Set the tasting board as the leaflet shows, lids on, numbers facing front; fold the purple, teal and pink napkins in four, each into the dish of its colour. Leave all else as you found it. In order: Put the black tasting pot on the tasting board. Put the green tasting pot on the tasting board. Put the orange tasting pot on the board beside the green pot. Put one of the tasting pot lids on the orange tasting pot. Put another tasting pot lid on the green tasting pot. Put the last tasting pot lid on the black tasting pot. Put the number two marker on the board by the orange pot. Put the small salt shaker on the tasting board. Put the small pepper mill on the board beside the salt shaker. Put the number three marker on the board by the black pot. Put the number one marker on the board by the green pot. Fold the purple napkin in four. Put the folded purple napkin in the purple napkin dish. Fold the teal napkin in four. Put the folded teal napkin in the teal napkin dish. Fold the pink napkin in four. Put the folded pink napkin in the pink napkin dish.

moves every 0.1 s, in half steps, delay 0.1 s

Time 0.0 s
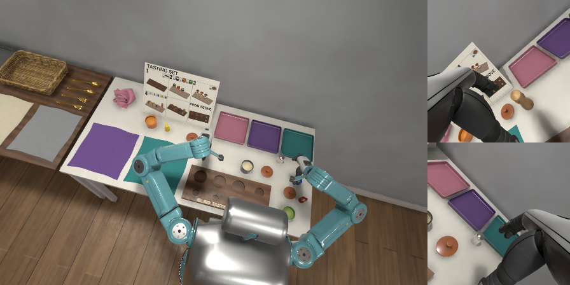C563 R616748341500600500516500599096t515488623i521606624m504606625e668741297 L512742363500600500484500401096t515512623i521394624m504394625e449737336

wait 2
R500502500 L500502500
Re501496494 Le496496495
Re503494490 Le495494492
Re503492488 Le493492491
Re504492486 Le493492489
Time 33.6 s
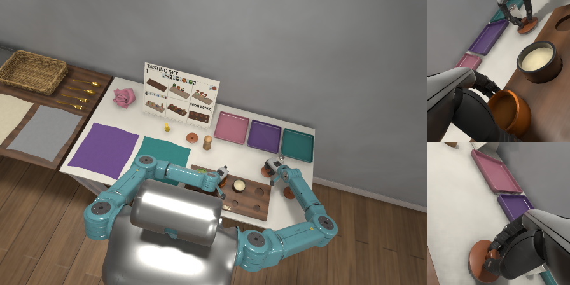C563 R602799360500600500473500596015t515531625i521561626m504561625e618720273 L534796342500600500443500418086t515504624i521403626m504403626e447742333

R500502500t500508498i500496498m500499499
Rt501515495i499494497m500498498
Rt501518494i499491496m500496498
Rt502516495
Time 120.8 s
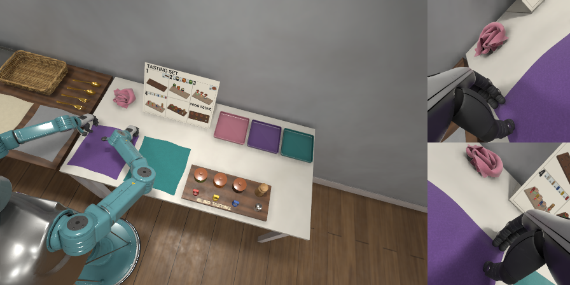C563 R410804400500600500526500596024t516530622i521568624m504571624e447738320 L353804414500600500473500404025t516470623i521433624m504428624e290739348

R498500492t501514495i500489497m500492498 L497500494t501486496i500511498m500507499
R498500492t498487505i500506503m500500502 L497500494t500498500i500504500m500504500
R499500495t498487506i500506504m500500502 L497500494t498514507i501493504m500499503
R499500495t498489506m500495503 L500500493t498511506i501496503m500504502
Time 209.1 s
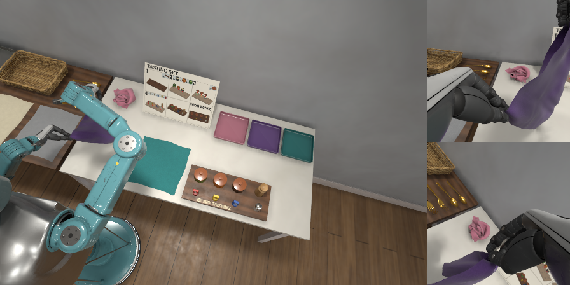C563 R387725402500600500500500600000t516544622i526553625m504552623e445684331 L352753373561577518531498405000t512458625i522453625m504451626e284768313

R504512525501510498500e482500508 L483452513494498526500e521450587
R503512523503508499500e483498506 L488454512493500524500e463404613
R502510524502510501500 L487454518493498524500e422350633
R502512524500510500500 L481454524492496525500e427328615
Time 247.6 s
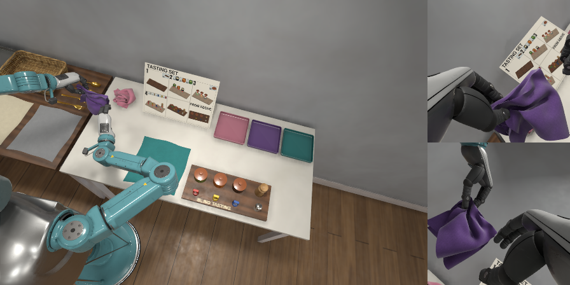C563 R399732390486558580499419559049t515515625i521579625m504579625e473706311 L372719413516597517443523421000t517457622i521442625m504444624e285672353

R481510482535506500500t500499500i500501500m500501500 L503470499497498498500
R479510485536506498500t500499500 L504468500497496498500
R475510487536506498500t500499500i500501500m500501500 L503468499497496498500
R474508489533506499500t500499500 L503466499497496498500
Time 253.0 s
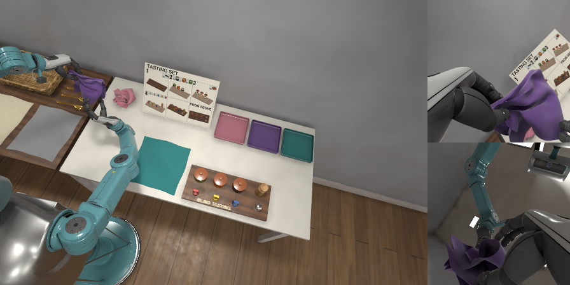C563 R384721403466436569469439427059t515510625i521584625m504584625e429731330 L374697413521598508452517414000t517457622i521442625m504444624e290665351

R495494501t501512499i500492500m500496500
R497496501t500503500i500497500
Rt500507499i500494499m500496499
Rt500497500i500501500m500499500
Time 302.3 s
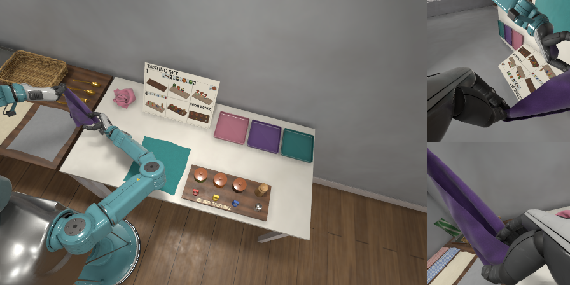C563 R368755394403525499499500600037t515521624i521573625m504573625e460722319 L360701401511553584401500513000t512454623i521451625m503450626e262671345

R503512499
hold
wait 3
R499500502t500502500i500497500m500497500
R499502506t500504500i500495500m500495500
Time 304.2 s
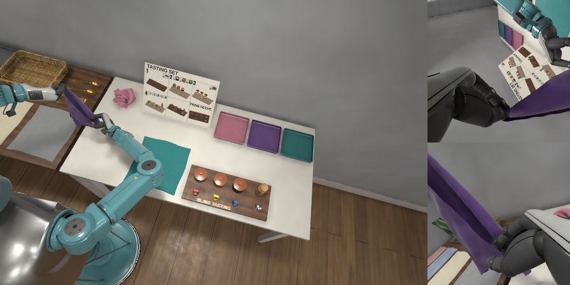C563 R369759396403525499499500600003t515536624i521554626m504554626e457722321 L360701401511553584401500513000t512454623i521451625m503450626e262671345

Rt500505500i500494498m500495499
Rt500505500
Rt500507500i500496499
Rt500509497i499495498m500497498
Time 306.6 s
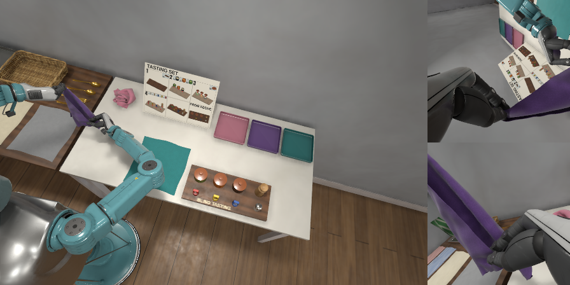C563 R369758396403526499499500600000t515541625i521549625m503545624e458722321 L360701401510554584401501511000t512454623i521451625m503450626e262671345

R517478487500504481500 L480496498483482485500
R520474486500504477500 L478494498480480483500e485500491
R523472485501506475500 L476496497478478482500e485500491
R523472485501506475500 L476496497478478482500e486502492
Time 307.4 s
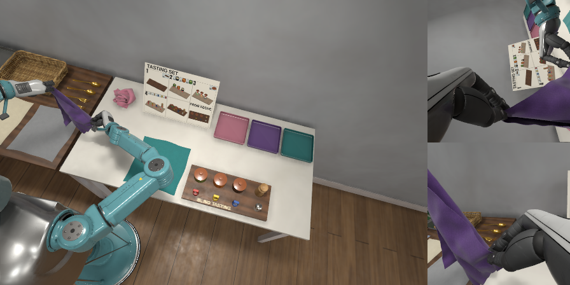C563 R378748391418556506507499600000t515541624i521549625m503544624e468705317 L350701399504575566406525477000t512454623i521451625m503450625e256673342

R523472485499504474500e508438491 L481508496478478482500
R521474484498504476500e501442494 L483510497478478482500
R521472484498506476500 L484510495477478480500
R519472483499506474500 L484512495477476480500
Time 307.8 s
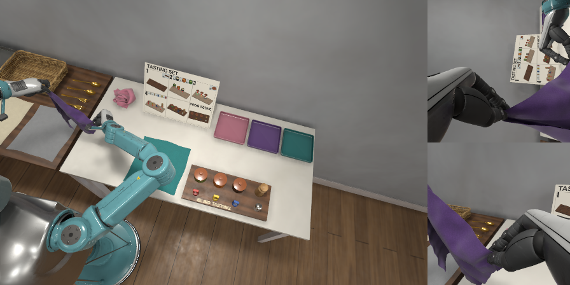C563 R384743388429570509511498599000t515541624i521549625m503544624e469693315 L347703398505584553415532457000t512454623i521451625m503451625e254674341

R520472486499504474500 L487514495478476482500
R520474486499504474500 L490516494478478482500
R520474486499506474500 L491518495478478482500
R518472485499506474500 L492520493478478482500
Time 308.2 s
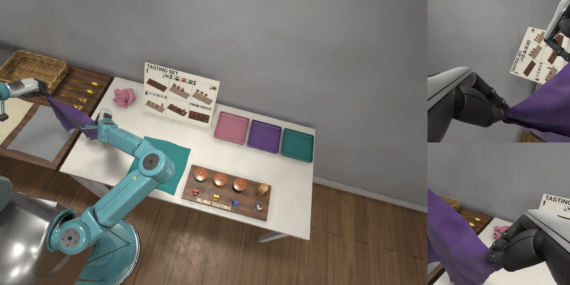C563 R389738385444582512514495599000t515541624i521549625m503544624e469682313 L344706396509591540429534439000t512454623i521451625m503451625e252676341

R518472485499504474500 L495522492478478482500
R520474486500504477500e487454490 L495522492478478482500
R520474486500506477500 L498524492479476481500
R520472486499506474500 L501524491479476481500
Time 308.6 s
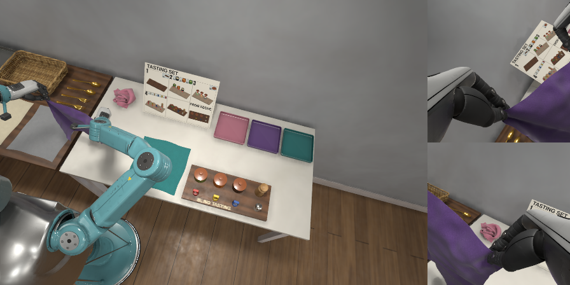C563 R393732382460590514517492598000t515541624i521549625m503544624e467673311 L343711394516595527444531423000t512454623i521451625m503451625e251679341

R520474486499506474500 L503526490478478482500
R520474486499506474500 L503528490478478482500
R520476486499506474500 L506528490478478482500
R517476487498506476500 L506528490478478482500
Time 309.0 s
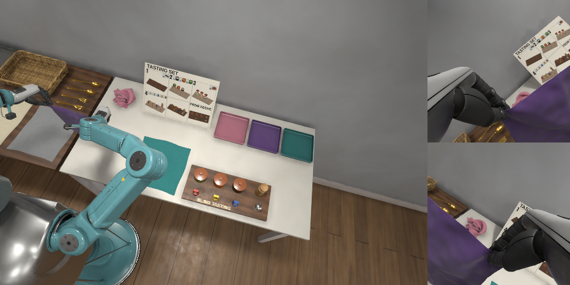C563 R399727379478596515520489597000t515542624i521549625m503544624e464665309 L344717391526595515462524411000t512454623i521451625m503451625e251682342

R516478489499504478500 L505526491481480484500
R512482491499504483500 L504522493485484486500e502502501
R509488493500502488500e487480495 L504514493489490491500
R505492496500502493500 L503508495494494494500
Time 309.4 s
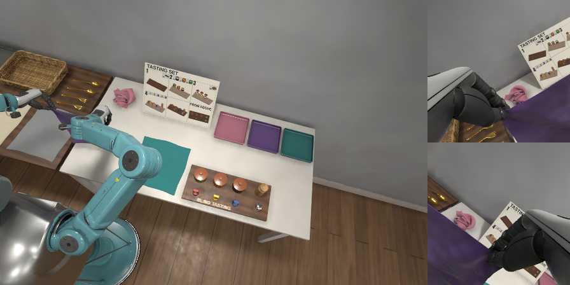C563 R402723377492599515521487597000t515542624i521549625m503544624e461659308 L346722389535594507477516404000t512455623i521451625m503451625e252684343

hold
R502500501
hold
hold
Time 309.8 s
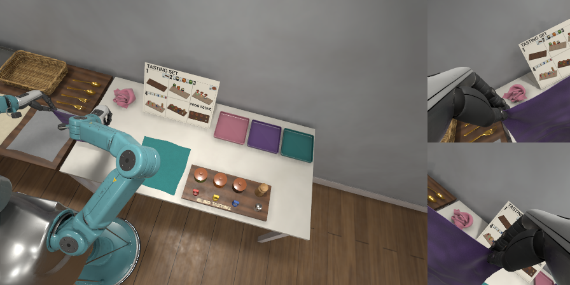C563 R403722376494599515521486597000t515542624i521549625m503544624e460657307 L346722389536593506479514403000t512455623i521451625m503451625e252684343

hold
hold
hold
hold
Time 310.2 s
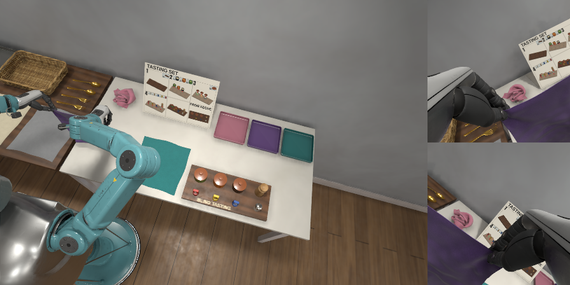C563 R403722376494599515521486597000t515542624i521549625m503544624e460657307 L346722389536593506479514403000t512455623i521451625m503451625e252684343

hold
hold
hold
hold
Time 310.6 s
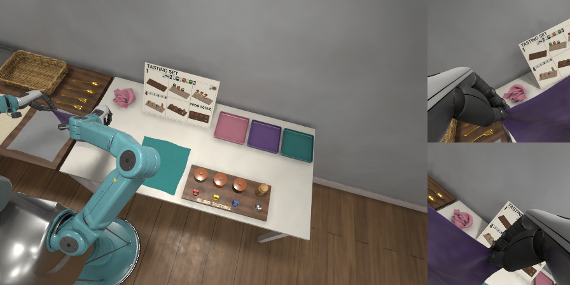C563 R403722376494599515521486597000t515542624i521549625m503544624e460657307 L346722389536593506479514403000t512454623i521451625m503451625e252684343

hold
hold
hold
hold
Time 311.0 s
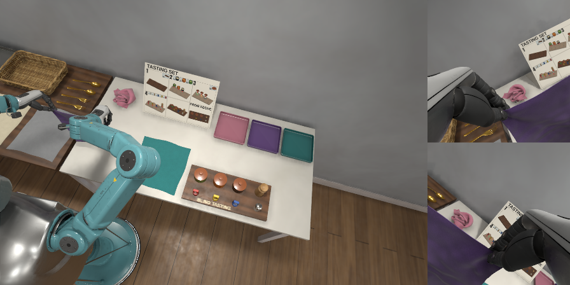C563 R403722376494599515521486597000t515542624i521549625m503544624e460657307 L346722389536593506479514403000t512454623i521451625m503451625e252684343

hold
hold
hold
hold
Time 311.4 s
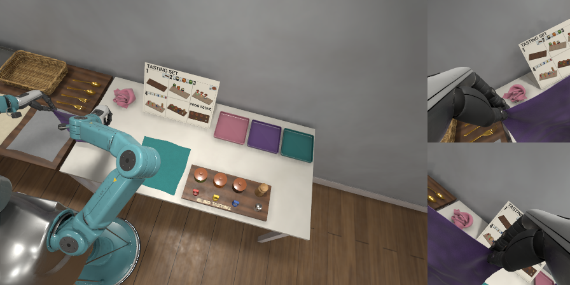C563 R403722376494599515521486597000t515542624i521549625m503544624e460657307 L346722389536593506479514403000t512454623i521451625m503451625e252684343

hold
hold
hold
hold
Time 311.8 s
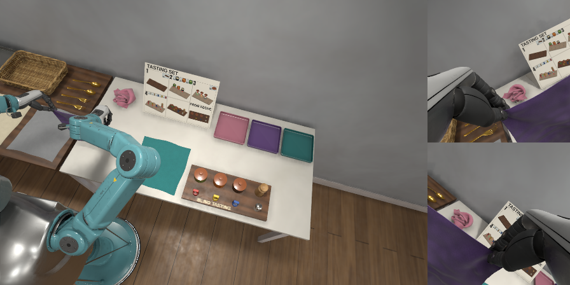C563 R403722376494599515521486597000t515542624i521549625m503544624e460657307 L346722389536593506479514403000t512455623i521451625m503451625e252684343

hold
hold
hold
hold
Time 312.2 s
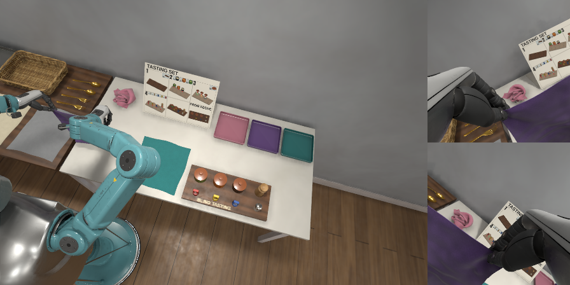C563 R403722376494599515521486597000t515542624i521549625m503544624e460657307 L346722389536593506479514403000t512455624i521451625m503451625e252684343

hold
hold
hold
hold
hold
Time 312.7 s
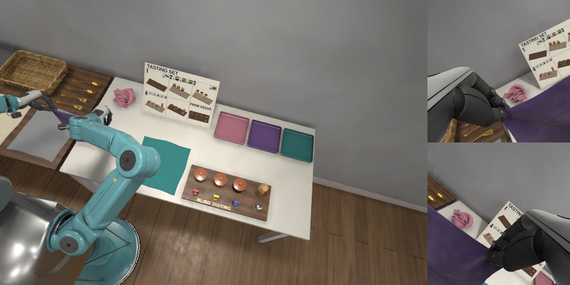C563 R403722376494599515521486597000t515542624i521549625m503544624e460657307 L346722389536593506479514403000t512455624i521451625m503451625e252684343

hold
R500508500 L500510500
R500520500 L500522500
R500538500 L500536500
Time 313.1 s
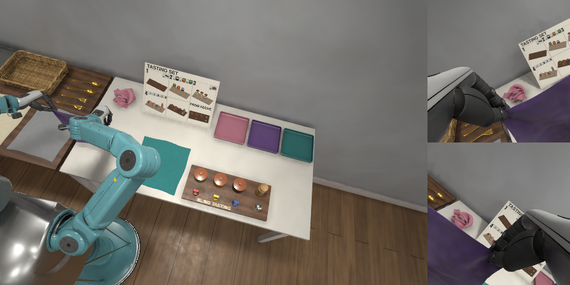C563 R403723376494599515521486597000t515542624i521549625m503544624e460658307 L346724389536593506479514403000t512455624i521451625m503451625e252684343

R500550500 L499548502
R500556500 L500556500
R500556500e497522521 L500558500
R502556508e493524524 L501556510
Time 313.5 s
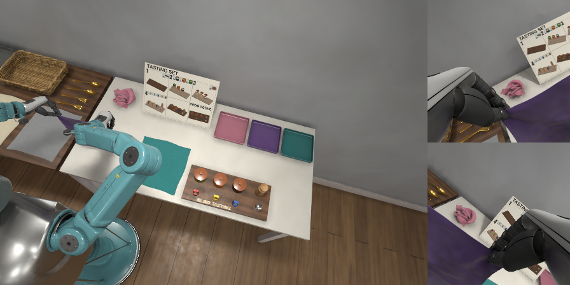C563 R403734376494599515521487597000t515542624i521549625m503544624e460662311 L346734389536593506479514403000t512455624i521451625m503451625e252689344

R504552521e495528525 L504552521
R508550533e492530525 L507550535
R511546541e499544525 L510546543
R511546544e504556525 L509546545
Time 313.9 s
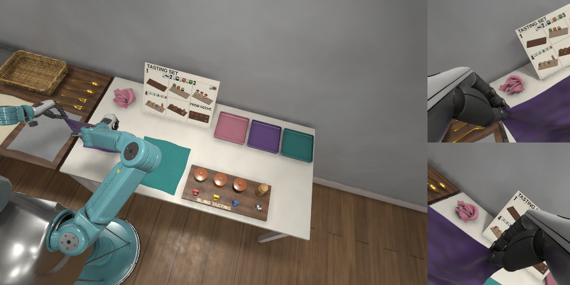C563 R404745381494599515521487597000t515542624i521549625m503544624e459668316 L347745394536593506479514403000t512455624i521451625m503451625e253694346

R511546544 L510544543
R511544544 L510544543
R510546543 L510546543
R509546545 L509546545
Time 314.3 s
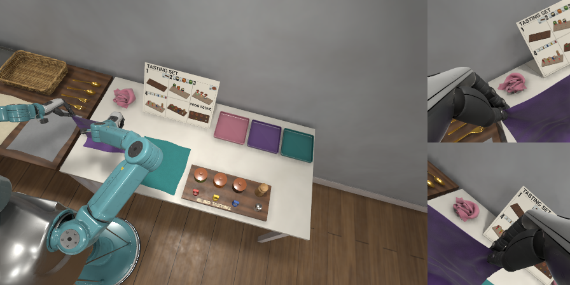C563 R406754391494599515521487597000t515542624i521549625m503544624e458678321 L349755403536593505479514403000t512455623i521451625m503451625e258699349

R511546544 L510546546
R510544543 L510544546
R510544543e491548515 L510544543
R510544546 L510546543
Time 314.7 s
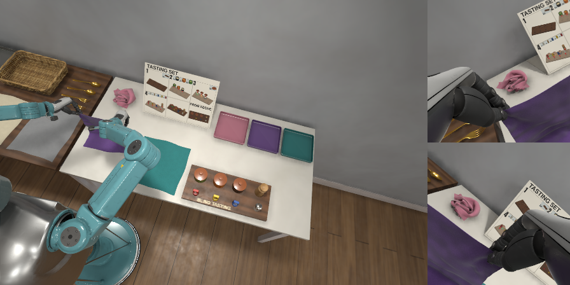C563 R408764400494599515521487597000t515542624i521549625m503544624e455685325 L351764413536593505478514403000t512454623i521451625m503451625e265704352

R511546544 L510546543
R508548537503500499500 L508548537e536522510
R505548526505500499500 L504548528505498499500e528526507
R501544498511500497500 L498544499510500499500e500542493
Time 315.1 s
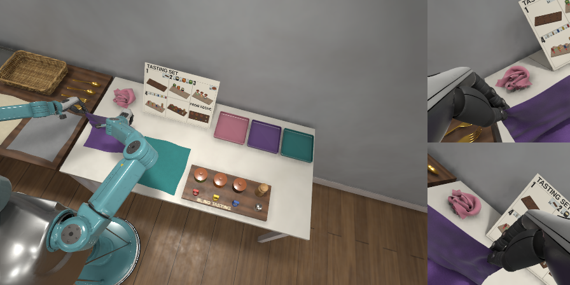C563 R410774409495599515521486597000t515542624i521549625m503544624e452695329 L353774421536593506479514403000t512454623i521451625m503451625e273709355

R493540468514500496500 L494538471514500496500e473552479
R488534453516500496500 L490532454516500496500
R489532452516500496500 L489534452516500496500
R490532454515500497500 L490534454514500496500
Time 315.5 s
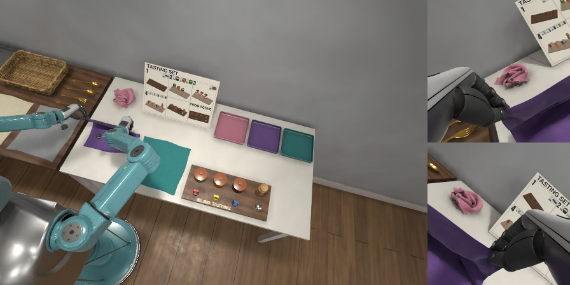C563 R409782403497597525520476595000t515542624i521549625m503544624e453703328 L352782415538591515479524405000t512455623i521451625m503451625e269719351

R491532455514500499500e511534490 L490532457514500496500
R490532457513500498500 L491530460514500496500
R490530462511500497500 L490530462514500496500
R491530464511500497500 L492530463511500497500
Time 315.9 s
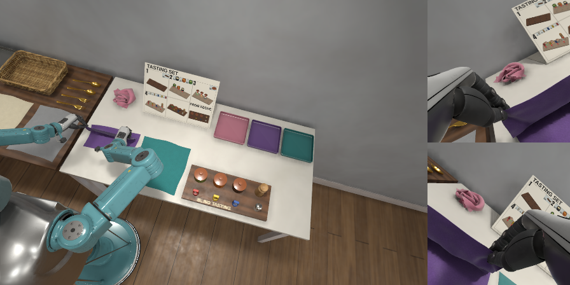C563 R407788394499594535520466592000t515542624i521549625m503544624e456710326 L350789407540588524480534408000t512455623i521451625m503451625e263730344

R493532465511500497500 L494530464511500497500e487534471
R494532464511500497500 L494530464511500497500e488532472
R493530465511500497500e503550483 L493530465511500497500e491534469
R493528468511500497500 L492528470511500497500e492532470
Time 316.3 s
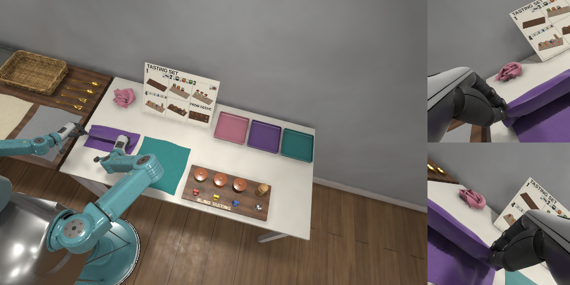C563 R405795387500591542519458589000t515541624i521549625m503544624e456718324 L348795399542585531480542411000t512455623i521451625m503451625e260737338

R496524472508500498500 L495524474508500498500
R494518478505500499500 L496518479505500499500
R495514485 L496514484
R498508492 L496508491503500499500
